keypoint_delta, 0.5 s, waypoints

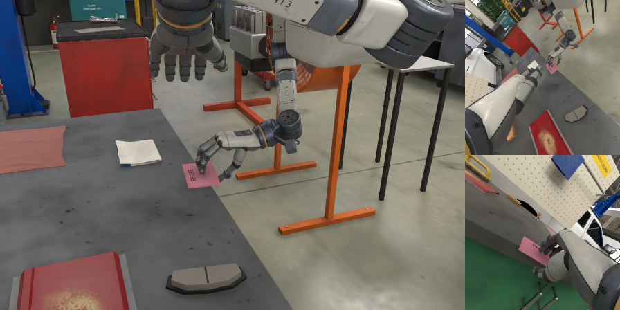R -50 473 926, -55 82 -12, -81 -57 -17, 36, tips 16 22 124, 21 71 125, 4 73 125, -13 72 122, -27 73 109. L -46 185 545, 0 100 0, 16 0 -99, 30, tips 56 -104 74, 27 -143 97, 5 -154 102, -17 -144 98, -40 -123 85. Camera 1359, 0 42 91, 100 0 0

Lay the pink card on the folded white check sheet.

R502503500466478492499493500t500511500i500490500m500490500r500489500l500491500 L500500500i500500500r500500499l500500500
